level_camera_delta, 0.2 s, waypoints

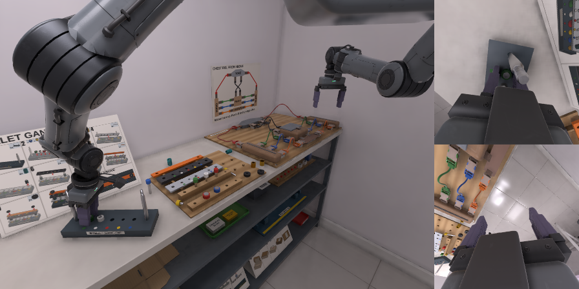R 501 234 963, 0 100 0, 100 0 -8, 94. L -401 451 501, -21 98 0, 0 0 100, 32. Base. Camera 490, -1 40 92, 100 2 0

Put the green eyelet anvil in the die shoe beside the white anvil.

R500500500 L503480500499500500501 B500500500
